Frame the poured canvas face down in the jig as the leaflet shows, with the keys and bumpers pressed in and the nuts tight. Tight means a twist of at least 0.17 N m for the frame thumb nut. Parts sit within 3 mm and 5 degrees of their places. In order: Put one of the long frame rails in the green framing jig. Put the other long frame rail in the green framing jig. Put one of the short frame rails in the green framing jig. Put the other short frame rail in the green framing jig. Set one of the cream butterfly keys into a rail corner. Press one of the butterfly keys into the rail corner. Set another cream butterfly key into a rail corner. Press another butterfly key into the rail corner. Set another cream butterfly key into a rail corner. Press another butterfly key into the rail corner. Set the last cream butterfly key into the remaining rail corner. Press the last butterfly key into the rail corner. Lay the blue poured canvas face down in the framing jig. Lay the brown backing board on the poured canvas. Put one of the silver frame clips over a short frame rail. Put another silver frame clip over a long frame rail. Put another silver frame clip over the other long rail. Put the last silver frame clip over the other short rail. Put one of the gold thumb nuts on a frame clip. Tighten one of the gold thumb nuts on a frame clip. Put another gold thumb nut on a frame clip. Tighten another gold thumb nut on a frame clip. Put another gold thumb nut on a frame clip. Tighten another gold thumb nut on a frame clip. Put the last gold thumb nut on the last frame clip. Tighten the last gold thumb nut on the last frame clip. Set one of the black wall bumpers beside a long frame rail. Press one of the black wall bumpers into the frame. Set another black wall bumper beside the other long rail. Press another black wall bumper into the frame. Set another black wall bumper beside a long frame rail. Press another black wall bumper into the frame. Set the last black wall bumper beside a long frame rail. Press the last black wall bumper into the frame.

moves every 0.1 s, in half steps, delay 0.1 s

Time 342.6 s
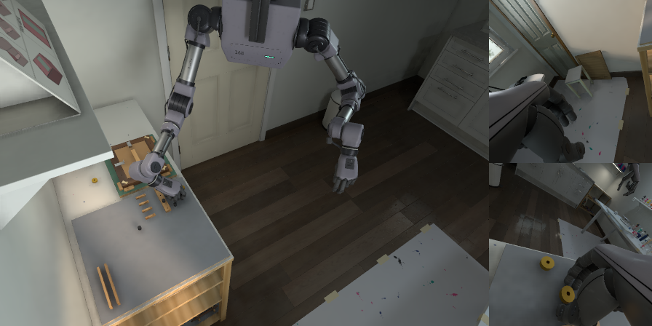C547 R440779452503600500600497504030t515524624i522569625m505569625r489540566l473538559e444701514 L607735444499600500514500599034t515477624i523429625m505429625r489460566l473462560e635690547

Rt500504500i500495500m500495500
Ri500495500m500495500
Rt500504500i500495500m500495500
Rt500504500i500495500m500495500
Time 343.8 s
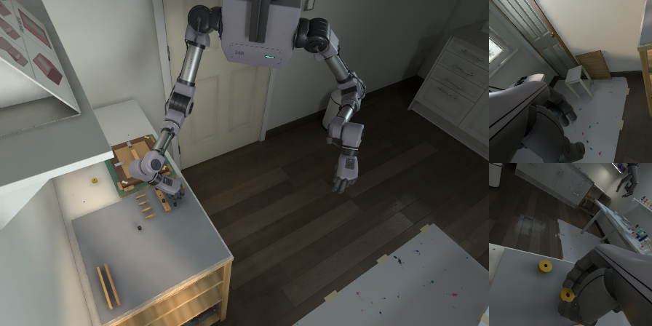C547 R440776452503600500600497504017t515529624i522562625m505560625r489540562l473538556e444702516 L608735444499600500514500599034t515477624i523429625m505429625r489460566l473462560e635690547

R500438502r500500497l500500498
R500448500
R500464500r500501497l500501498
R500484500
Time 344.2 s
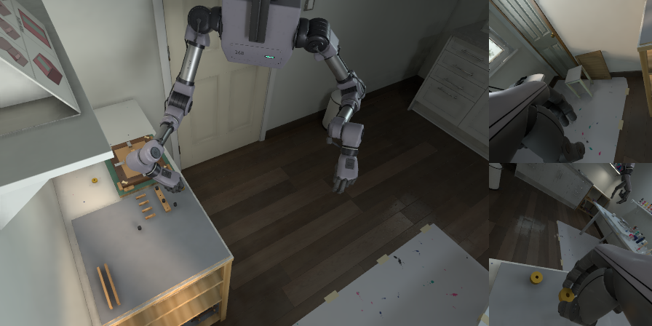C547 R440764452503600500600497504017t515528624i522561625m505559625r489540559l473538554e442704521 L608735444499600500514500599034t515477624i523429625m505429625r489460566l473462560e635690547

R500496500
Rr500501499l500501498
hold
R498498502
R489494507r500501499l500501500
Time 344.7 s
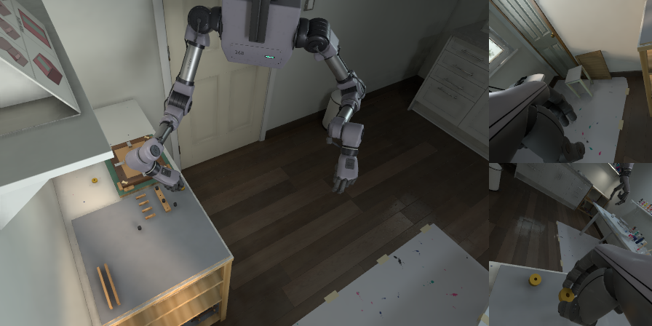C547 R440763452503600500600497504017t515528624i522561625m505559625r488542557l472539551e442704521 L608735444499600500514500599034t515477624i523429625m505429625r489460566l473462560e635690547

R475492515502500500500
R457490528
R440490542502500500500
R427494552504500500500
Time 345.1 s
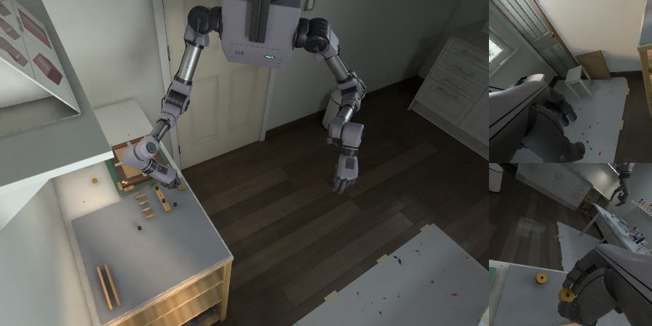C547 R435761455503600501600497504017t515528624i522561625m505559625r488543556l472540551e438703524 L608735444499600500514500599034t515477624i523429625m505429625r489460566l473462560e635690547

R419498554
R419502552504500500500
R421508552504500500500
R430520545
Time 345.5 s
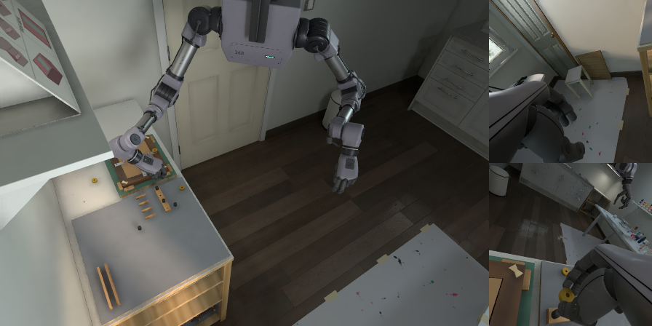C547 R421761465503600503600497504017t515528624i522561625m505559625r488543556l472540551e425700533 L608735444499600500514500599034t515477624i523429625m505429625r489460566l473462560e635690547

R436530543502500500500
R455530533
R474522521502500502500
R491512509
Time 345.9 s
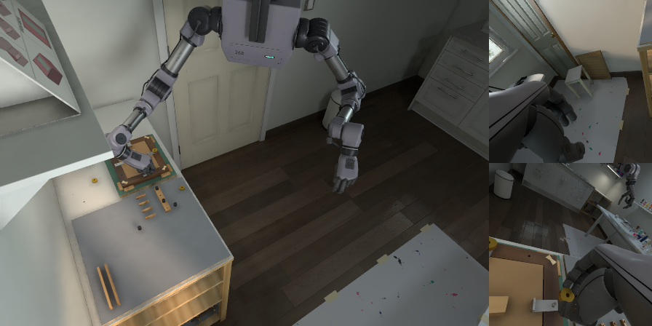C547 R406765475504600505600496503017t515528624i522561625m505559625r488543556l472540551e418697535 L608735444499600500514500599034t515477624i523429625m505429625r489460566l473462560e635690547

hold
hold
R500502498500500498500
R500506498
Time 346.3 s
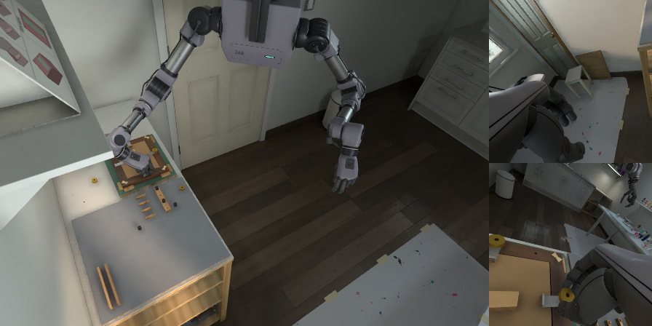C547 R404768477503600506600497503017t515528624i522561625m505559625r488543556l472540551e418697535 L608735444499600500514500599034t515477624i523429625m505429625r489460566l473462560e635690547

R498504498500498498500
R500504500
R500504500
Rt502511498
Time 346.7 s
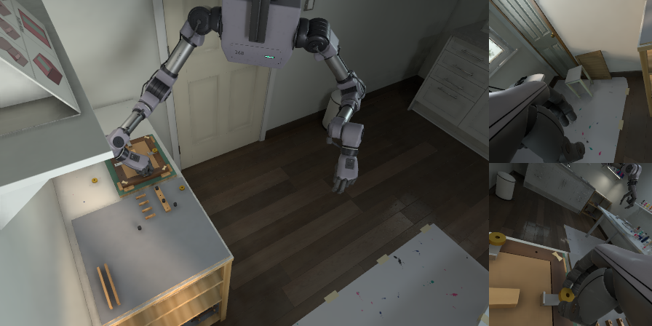C547 R404769477505600506600495504017t515528624i522561625m505559625r488543556l472540551e418696533 L608735444499600500514500599034t515477624i523429625m505429625r489460566l473462560e635690547

R500504498
R500504498
hold
hold
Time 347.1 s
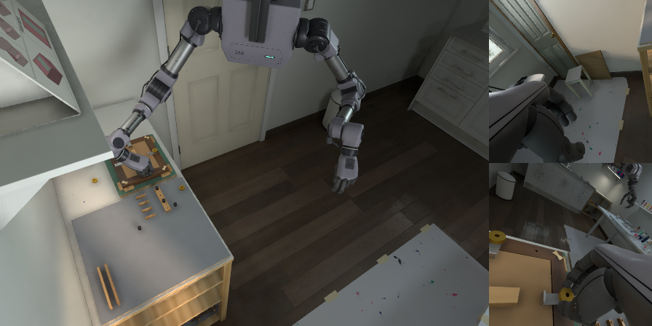C547 R404769477505600506600495504017t515529624i522561626m505559625r488543556l472540551e418696532 L608735444499600500514500599034t515477624i523429625m505429625r489460566l473462560e635690547

R498504502494548505500
R497504506490594505500
R497500510492612503500t500511497i499492497m500498499
R501502506496612500500
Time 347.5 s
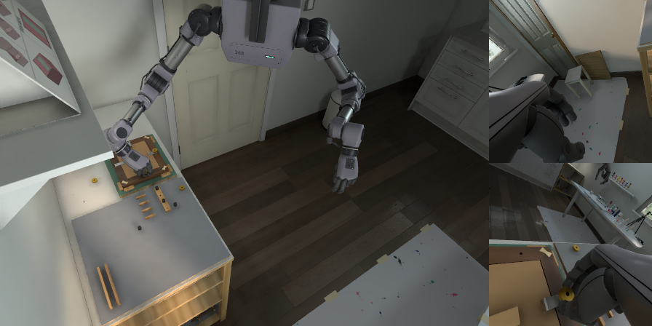C547 R403769477503600501593498462016t515529624i522562626m505559625r488543556l472540551e414696546 L608735444499600500514500599034t515477624i523429625m505429625r489460566l473462560e635690547

R502502504498610500500
R502502504498606500500
R504504504498602500500
R504502502496598500500t503510498m500495499
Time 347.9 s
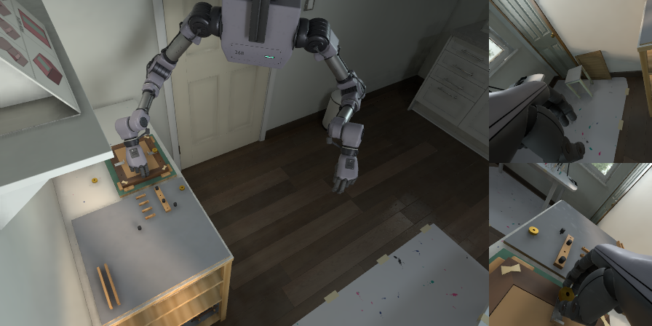C547 R403770477501600499537498407016t514530624i522562625m505560625r488543556l472540551e413694571 L607735444499600500514500599034t515477624i523429625m505429625r489460566l473462560e635690547

R506502499496600500500
R506502499498598500500
R504502500500602502500
R504502498500608502500t504511497m500496498
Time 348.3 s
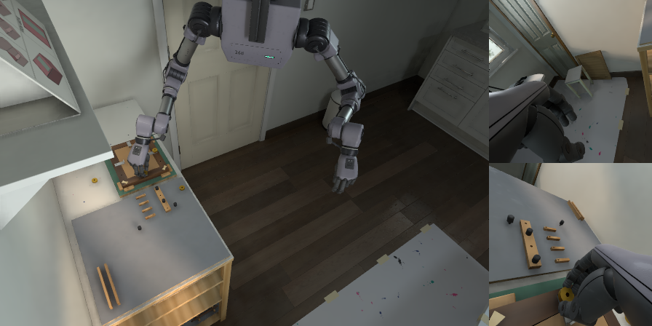C547 R403769477500600497466498406017t514529624i522561625m505559625r488543556l472540551e430702578 L607735444499600500514500599034t515477624i523429625m505429625r489460566l473462560e635690547

R504502498498612502500
R504502498498614502500
R504502496500612502500
R501502494502610502500
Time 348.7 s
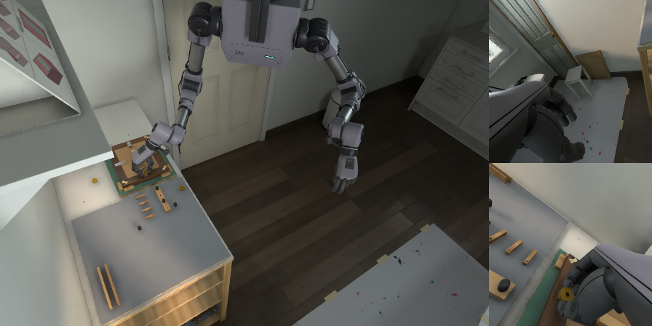C547 R403770477498600498408497461016t515529624i522561625m505559625r488543556l472540551e449711568 L607735444499600500514500599034t515477624i523429625m505429625r489460566l473462560e635690547

R501502494502610502500
R502502496502610502500
R502500496500570502500t502507498i500496499m500498499
R502498496500482500500t500501500i500499500m500499500
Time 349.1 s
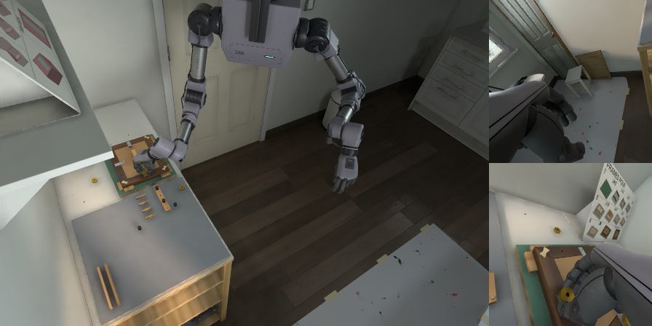C547 R404770477497600500407497538017t515529624i522561625m505559625r488543556l472540551e455713546 L608735444499600500514501599034t515477624i523429625m505429625r489460566l473462560e635690547

R500498498502418500500t500499500i500501500m500500499
R500496500500394500500t500499500m500501500
R502496500500392500500t500499500i500501500
R502496500498390500500t500499500m500501500
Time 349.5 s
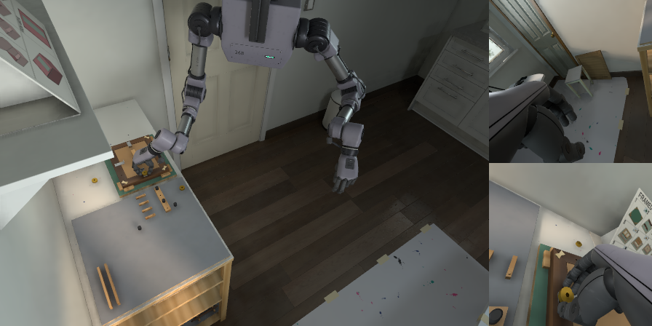C547 R404769477497600500402497481020t515527624i522564625m505561625r488543556l472540551e454713557 L608735444499600500514500599034t515477624i523429625m505429625r489460566l473462560e635690547

R500498500498388500500t500495500i500503500m500504500
R500498500498388498500t500496500i500505500m500508500r500498504l500498504
R500498500498390498500t500499500r500497506l501498505
R498496500498396498500i500502500m500504500r500498508l501498506
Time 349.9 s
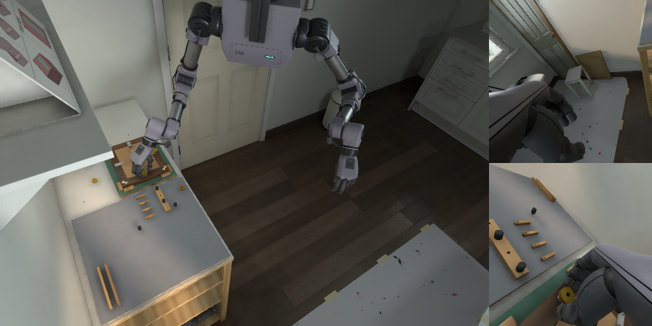C547 R404769477498600498447497415029t515523624i522568626m505567625r488541558l473539554e441708575 L608735444499600500514500599034t515477624i523429625m505429625r489460566l473462560e635690547

R498498502498398498500l500499504
R498498502500402498500r500500504l500500503
R498500502502404498500
R498498500502402498500
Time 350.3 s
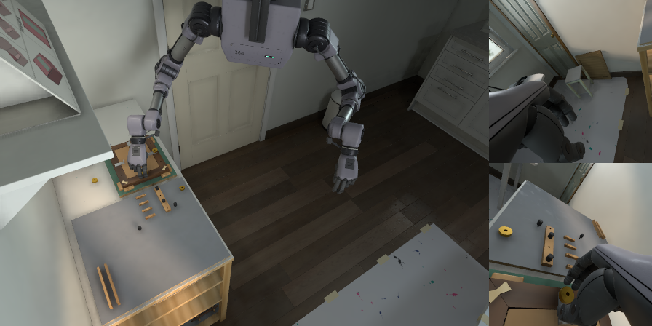C547 R404769477500600497519498402030t515524624i522569626m505569625r489540565l473538559e421698577 L607735444499600500514500599034t515477624i523429625m505429625r489460566l473462560e635690547

R498498500500400496500
R498496498500396496500
R500498498502392496500t500501500i500498500
R500500498502388498500t500504500i500495500m500496500
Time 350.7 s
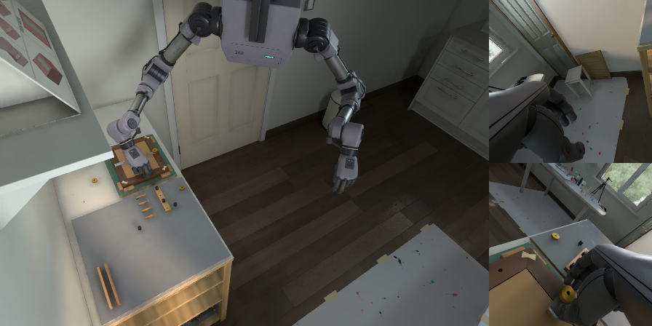C547 R403769477501600498581498442030t515524624i522569626m505569625r489540566l473538559e411694563 L607735445499600500514500599034t515477624i523429625m505429625r489460566l473462560e635690547

R502502500502392498500t500505500i499494500m500495500
R502500500504420498500t500505500i499494500m500495500
Rt500504500i500499500m500495500
R500498502504492500500t500499500m500495500
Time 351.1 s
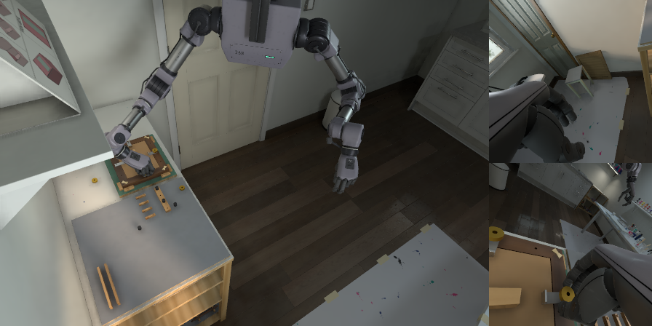C547 R403769477504600499600496502020t515529625i522564626m505564625r489540566l473538559e416697539 L608735444499600500514501599034t515477624i523429625m505429625r489460566l473462560e635690547

Ri500500499m500495500
Rt501505499i500495499m500499499
R498500502500532502500t501511498i499493499m500498498r500501498l500500498
R498500502500576502500r500500497
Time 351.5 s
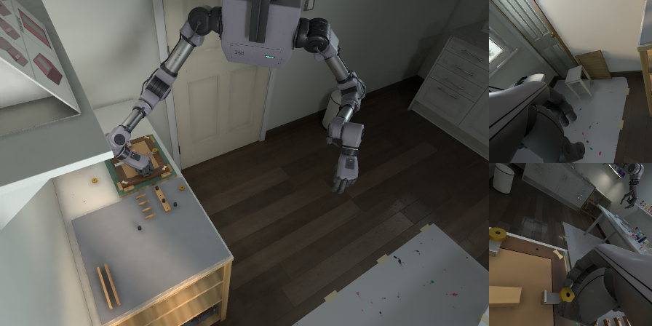C547 R404769477504600500600496501019t515529625i522563626m505562625r489540566l473538559e417697537 L608735444499600500514500599034t515477624i523429625m505429625r489460566l473462560e635690547

R498498504500602500500i499493498m500496498r500500497l500500497
R500498504500612498500t502510497m500495498r500500497
R502500504500612500500t502511497i499492497r500500497l500500498
R502502502498606500500t503511497m500495498r500500497l500500498
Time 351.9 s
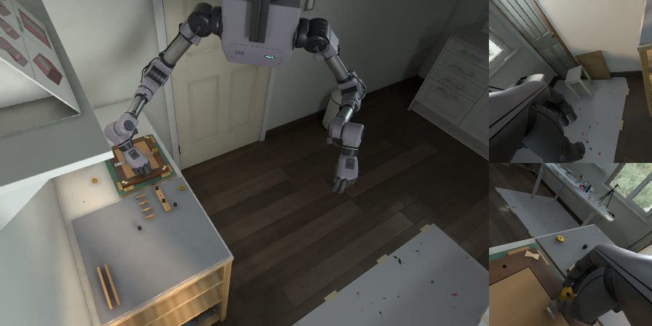C547 R403769477502600500574498433017t514530624i522563626m505562625r489540562l473538556e411694559 L608735444499600500514500599034t515477624i523429625m505429625r489460566l473462560e635690547

R502500502496604500500r500501497l500500498
R502500502496598500500r500501497l500501498
R504500500498600500500l500501498
R504500500498600500500r500501498l500501498
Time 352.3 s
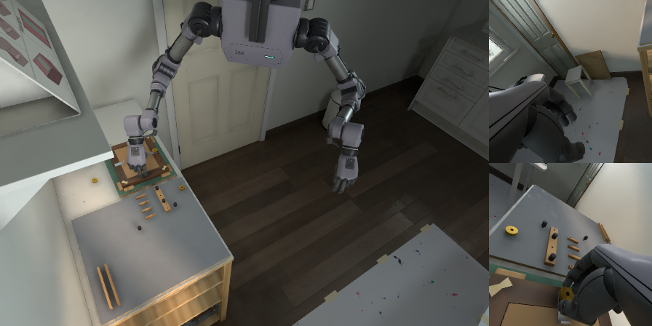C547 R403769477501600498508498400017t515530624i522563625m505562625r488541558l473539553e418696576 L608735444499600500514500599034t515477624i523429625m505429625r489460566l473462560e635690547

R504500498498600502500
R504500498498606502500
R502500498500610502500m500496499r500501499l500501499
R502500496500610502500
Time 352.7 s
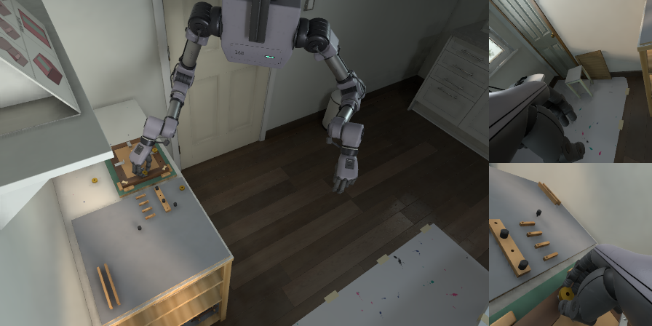C547 R404769477500600497436498423017t515530624i522563625m505561625r488542556l472539552e438706576 L608735444499600500514500599034t515477624i523429625m505429625r489460566l473462560e635690547

R502500496500610502500
R500500496500612502500
R500500496502612502500
R500500496502612502500
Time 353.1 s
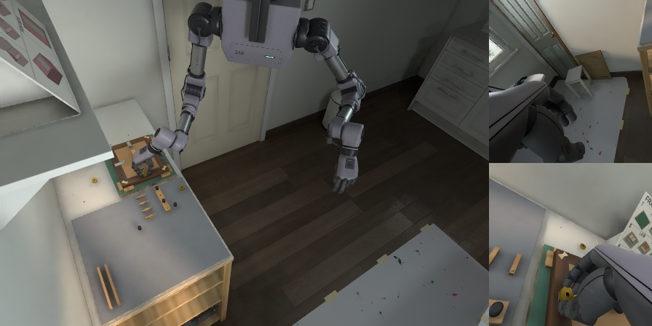C547 R404769477498600498400498494017t514530624i522562625m505561625r488543556l472540551e453713560 L608735444499600500514500599034t515477624i523429625m505429625r489460566l473462560e635690547

R500498498502590502500t502508498i500495499m500498499
R500496498502512502500t501503500i500499500m500499500
R500496500502434502500t500499500i500501500m500501500
R500496502500398500500
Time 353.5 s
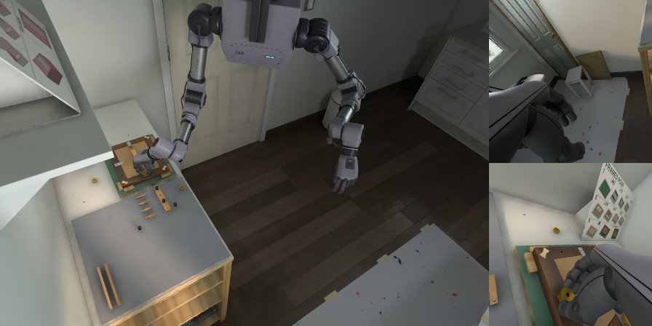C547 R404769477497600500404497526018t515529625i522563626m505562625r488543556l472540551e455713546 L608735444499600500514500599034t515477624i523429625m505429625r489460566l473462560e635690547

R500494502500390500500t500499500m500501500
R502496500498388500500t500499500i500500499m500501500
R502498500498390498500t500497500i500503500m500503500
R500500502498386498500t500496500i500505500m500506500r500499503l500499503
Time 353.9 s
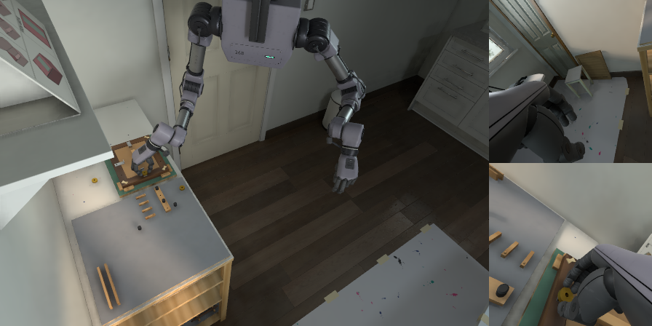C547 R404769477497600499414497449021t515528625i522565625m505563625r488543556l472540551e451712566 L608735444499600500514500599034t515477624i523429625m505429625r489460566l473462560e635690547

R500498502498388498500t500497500m500506500r500497506l500499504
R500498502498394498500t500499500m500503500r500498508l500499504
R498498500498400498500l500499504
R498500502500402498500r500500504l500499504
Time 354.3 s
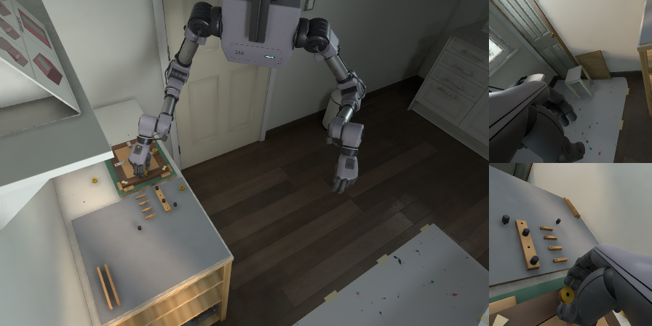C547 R404769477499600497479497402030t514524625i522569625m505569625r489540563l473539555e432703578 L608735444499600500514500599034t515477624i523429625m505429625r489460566l473462560e635690547

R498500502500404498500l500499503
R498498502500400498500
R498496498502400498500r500500501l500500501
R498498498502394496500
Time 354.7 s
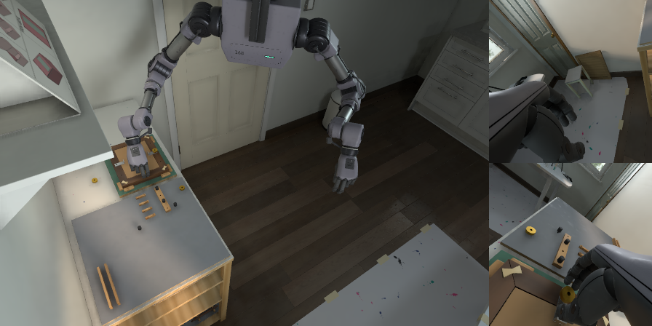C547 R403769478500600498548498413030t514524625i522569625m505569625r489540565l473538559e414694573 L607735444499600500514500599034t515477624i523429625m505429625r489460566l473462560e635690547

R500498496500388496500
R500498498500388496500t501505500i500496500m500497500
R502502498502388498500t501507500i500495500m500495500
R502500498504412498500i500495500m500495500
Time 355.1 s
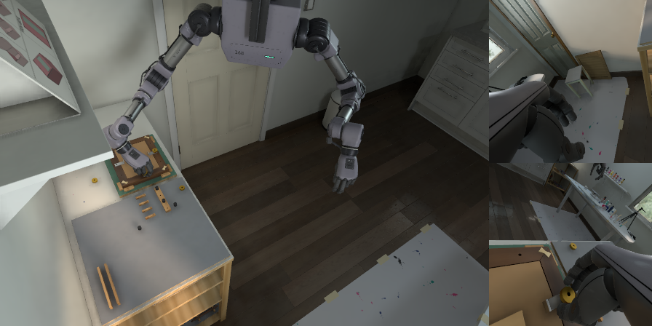C547 R403769478502600498597497475025t515527625i522567625m505567625r489540566l473538559e412695552 L607735444499600500514500599034t515477624i523429625m505429625r489460566l473462560e635690547

R504498498504458498500t500505500i500495500m500495500
R500498502504488500500t500501499i499495500m500495500
R500500502t500504498i500499499m500499499
Rt500509497i500498498m500498498r500500498l500500499
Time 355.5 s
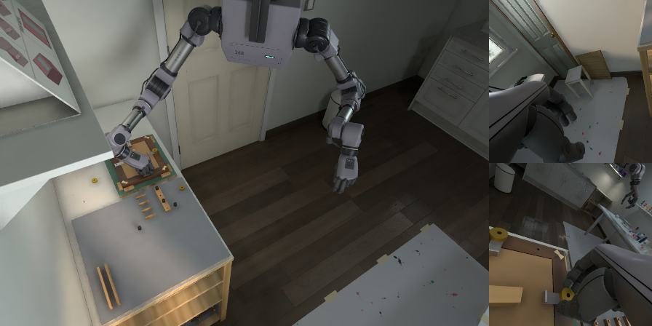C547 R403769477503600500600497504019t515529625i522563626m505563626r489540566l473538559e417697537 L608735444499600500514500599034t515477624i523429625m505429625r489460566l473462560e635690547

R500500500500524500500t501511498i500498499r500500497l500500497
R500502500500568500500i500497499m500497499r500500497
R500502502500598498500t501508498i500496499m500496499r500500497l500500498
R502502502500608498500t501509498i500494499m500495499r500500497l500500498
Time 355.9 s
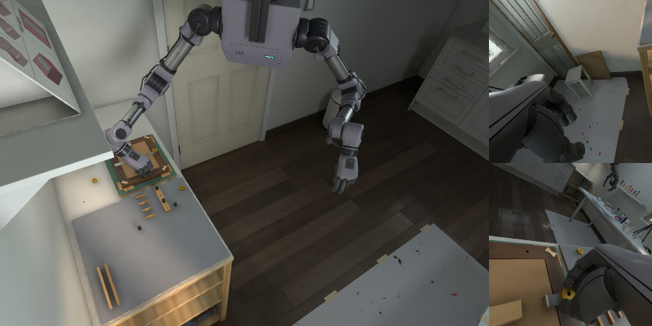C547 R403769477503600500596497472017t515532624i522564625m505564625r489540563l473538557e414696545 L607735444499600500514500599034t515477624i523429625m505429625r489460566l473462560e635690547

R502502502500612500500t501509497m500494498r500500497l500500498
R502502502498608500500t501511497i499493498r500500497l500500498
R502502502496604500500r500501497l500501498
R502502500496600500500l500501498
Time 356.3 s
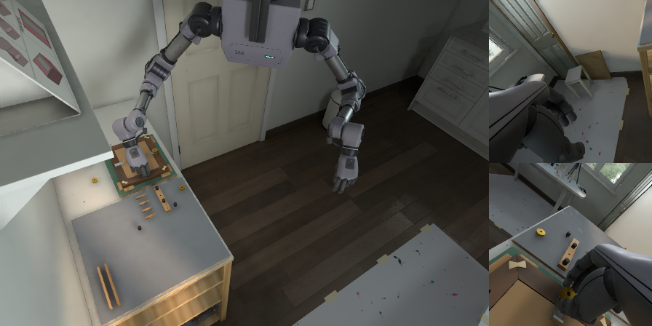C547 R403769477502600499546498411017t515532624i522564625m505564625r489540559l473538554e412694568 L608735444499600500514500599034t515477624i523429625m505429625r489460566l473462560e635690547

R502502500498598500500
R502502498498596502500r500501498l500501498
R500502498498596502500
R500502498498600502500
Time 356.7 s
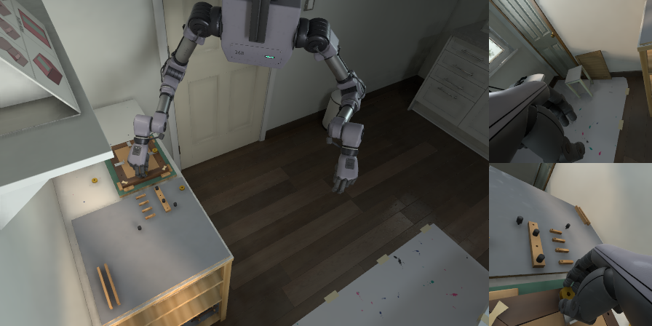C547 R404769477501600497476497403017t515532624i522563625m505563625r488542556l472539552e427701578 L608735444499600500514500599034t515477624i523429625m505429625r489460566l473462560e635690547

R500502498500608502500
R498502498500610502500
R498502498500612504500
R498502498502612504500
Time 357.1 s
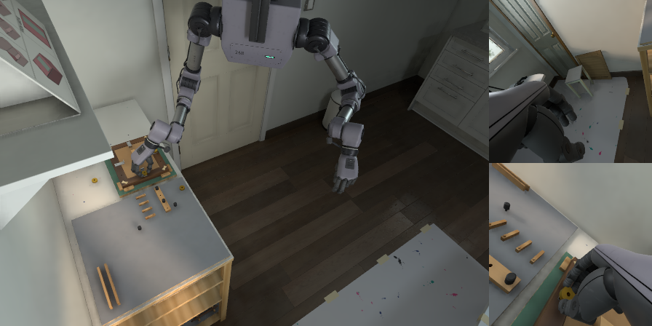C547 R404770477499600497414497449017t515531625i522563625m505563625r488542556l472540551e446710571 L608735444499600500514500599034t515477624i523429625m505429625r489460566l473462560e635690547

R498502498502610502500
R498502498502610502500
R498500500502604502500t502511497i500496499m500497499r500501500l500501500
R498498500502538502500t501504499i500498500m500499500
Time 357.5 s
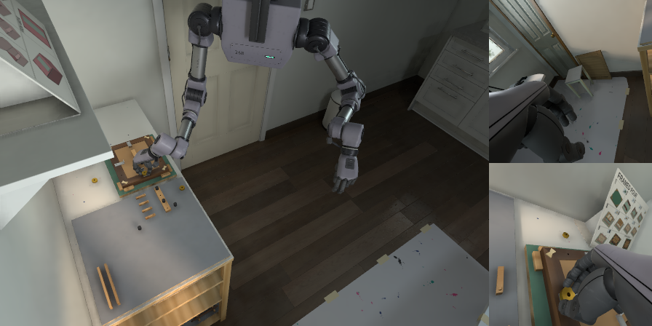C547 R404770477497600499404497528017t514531625i522563625m505563625r488542556l472540551e455713550 L608735444499600500514500599034t515477624i523429625m505429625r489460566l473462560e635690547

R500498502502450500500t501500500i500501500m500500499r500499500l500499500
R500498504502404500500t500499500m500500499r500499500l500499500
R500496502502392502500i500501500m500501500
R500496500500390502500t499499500i500501500
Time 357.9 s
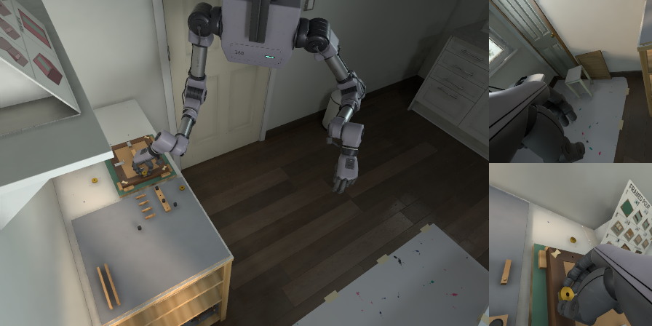C547 R404769477497600499400497493020t515529625i522564625m505564624r488542556l472539551e455713554 L608735444499600500514500599034t515477624i523429625m505429625r489460566l473462560e635690547

R500496502498388500500t499498500i500502500m500503500
R498496502498390498500t500496500i500504500m500504500
R498498502498388498500
R500498502498394498500i500502500r500499504l500499504
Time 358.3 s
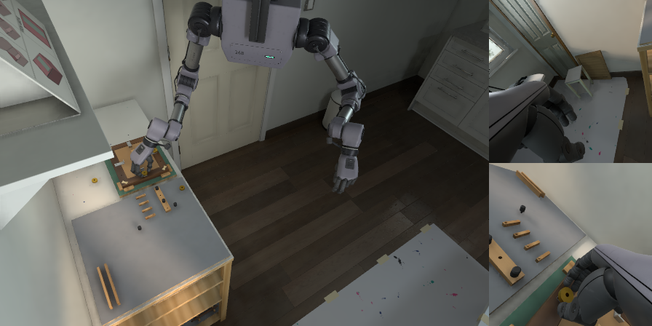C547 R404769477498600497438497422027t514526625i522568625m505567625r488542556l472539551e443709574 L608735444499600500514500599034t515477624i523429625m505429625r489460566l473462560e635690547

R500498500498398500500r500499505l500498505
R498500500500400498500r500499505l500498505
R498500500500402498500m500501500r500499506l500499504
R498498500500404498500l500500503
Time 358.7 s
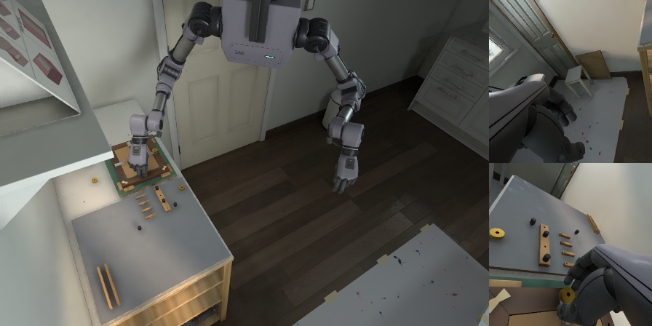C547 R404769477500600497509497400029t515525625i522569625m505568625r489541561l473537557e423699578 L608735444499600500514500599034t515477624i523429625m505429625r489460566l473462560e635690547

R498498500500402498500r500500503
R498496498500398498500r500500502
R498498498500396496500
R500500498502390496500t500504499i500499500m500499500
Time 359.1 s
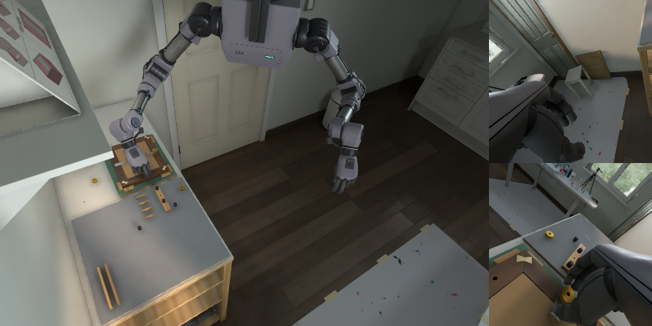C547 R403769478502600498574498432029t515524625i522569625m505569625r489540566l473537559e411693566 L607735444499600500514500599034t515477624i523429625m505429625r489460566l473462560e635690547

R500502498502388498500t500507499i500496500m500496500
R502500496502398498500t500506500
R504498498502438498500i500496500m500496500
Rt500498500i500496500m500496500
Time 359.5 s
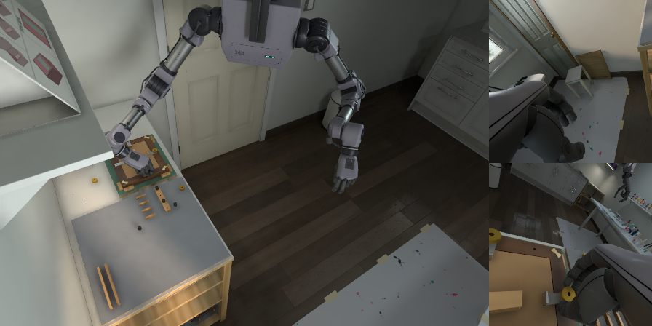C547 R403770477504600500600496495021t515530624i522565625m505566625r489540566l473537559e416697540 L608735444499600500514500599034t515477624i523429625m505429625r489460566l473462560e635690547

Ri500496500m500496500
Ri500495500m500501500
R498500500502510500500t500502500i500499500m500501500
R498502500500550502500t501507498i500499499m500498499r500500499
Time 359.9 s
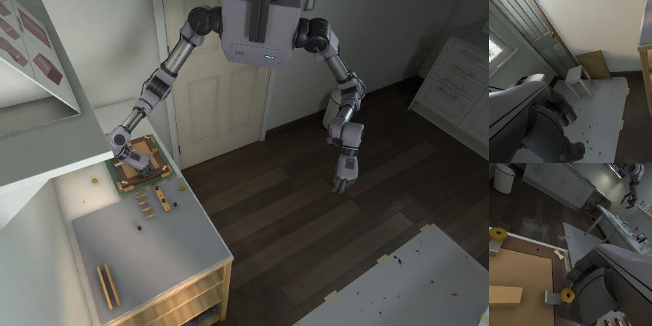C547 R404769477504600501600496503020t515527624i522561626m505564625r489540566l473537559e417697537 L608735444499600500514500599034t515477624i523429625m505429625r489460566l473462560e635690547

R498502500500590502500t501508498i500498498r500500497l500500498
R500500502500608500500i500496499m500497499
R500500500498610500500t501506499i500495499m500496499r500500497l500500497
R500500502498610500500t501507499i500494499m500495499r500500497
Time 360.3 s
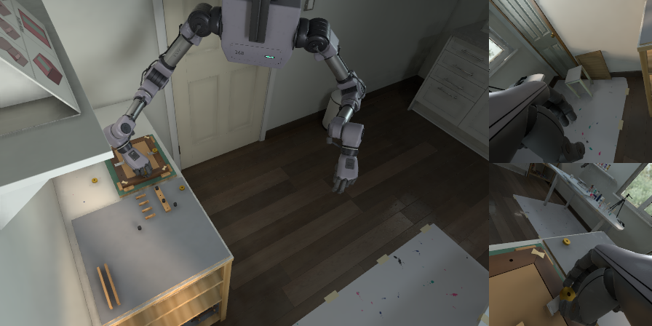C547 R403770477503600500582498443018t515530624i522563625m505564625r489540563l473537557e412695554 L608735444499600500514500599034t515477624i523429625m505429625r489460566l473462560e635690547

R500500502498608500500t501509498i499493498m500494498r500500497l500500498
R500500500498600500500r500500497l500500498
R502500500496598500500r500501497l500500498
R502500500496596502500r500501497l500501498
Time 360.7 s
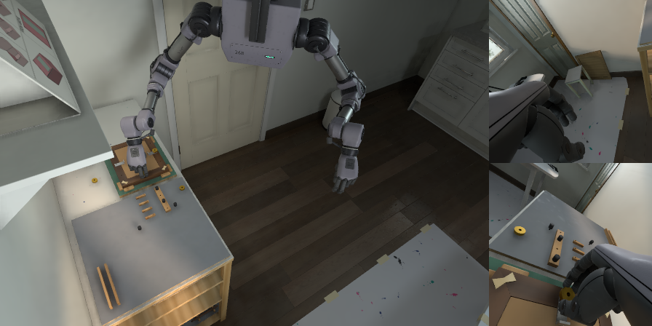C547 R403770477502600498518498402017t515531624i522562625m505563625r489540560l473538554e416696574 L608735444499600500514500599034t515477624i523429625m505429625r489460566l473462560e635690547

R502500500498594502500l500501498
R502500498500598502500
R500500498500606502500r500501499l500501499
R500500498500610502500
